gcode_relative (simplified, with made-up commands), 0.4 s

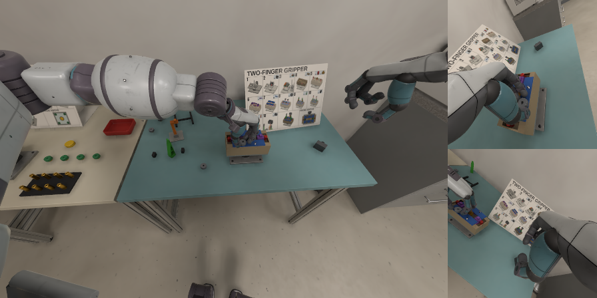R 614 -297 299, 0 0 -100, 90 43 0, 13, tips 24 34 133, 26 82 135, 9 54 93. L 602 13 131, -1 -1 -100, -73 69 0, 27, tips 22 -34 153, 33 -82 154, 9 -81 155. Base. Head 11 51. Camera 202 15 560, 62 12 -77, 18 -98 0

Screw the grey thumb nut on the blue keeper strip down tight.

T1 G91 G1 X0.0 Y0.0 Z0.0 A0.0 B0.0 C0.0 S13.9
T2 G91 G1 X0.6 Y-0.6 Z-0.4 A-0.1 B-0.7 C29.6 S27.0
